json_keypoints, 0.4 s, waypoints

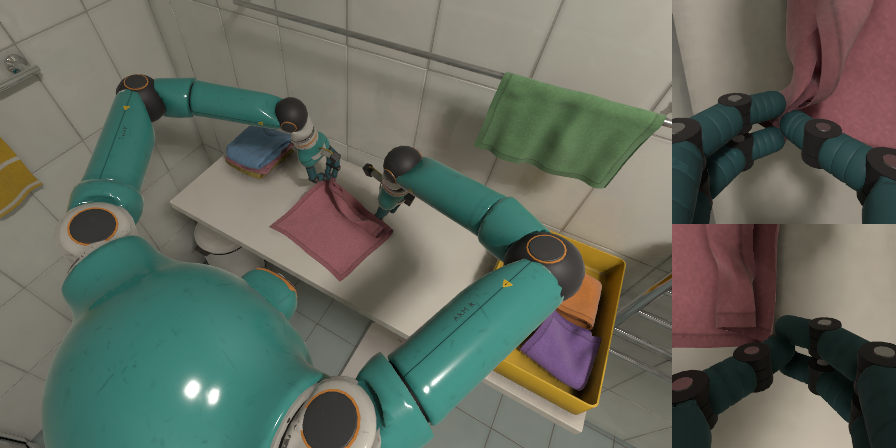R 536 -23 956, 28 21 -94, 96 -7 27, 0, tips 0 -3 142, 12 3 145, -12 3 145. L 553 169 947, 32 -15 -94, -94 6 -33, 0, tips 0 6 143, 12 -7 145, -12 -6 144. Base. Camera -11 -280 1667, 48 37 -79, 58 -81 -2
{"right": {"points": [501.7, -48.6, 1068.4, 526.2, -22.7, 953.4, 545.4, -24.1, 958.9], "thumb": [0.0, -2.6, 142.5], "index": [11.5, 3.2, 144.8], "middle": [-11.5, 3.0, 144.9]}, "left": {"points": [514.5, 186.5, 1059.6, 543.2, 169.4, 943.9, 562.0, 168.2, 950.5], "thumb": [0.0, 6.3, 142.8], "index": [11.5, -7.2, 144.9], "middle": [-11.5, -6.2, 144.5]}, "base": [0.0, 0.0, 0.000]}

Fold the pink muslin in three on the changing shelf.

{"right": {"points": [501.1, -50.0, 1069.4, 524.7, -24.9, 954.0, 543.9, -26.3, 959.4], "thumb": [0.0, 3.5, 139.5], "index": [11.5, -2.7, 141.9], "middle": [-11.5, -2.7, 142.5]}, "left": {"points": [526.7, 185.5, 1056.0, 551.1, 168.4, 939.2, 570.7, 167.0, 945.4], "thumb": [0.0, 0.2, 139.7], "index": [11.5, -1.2, 142.4], "middle": [-11.5, -1.8, 142.5]}, "base": [-0.1, 0.1, 0.000]}
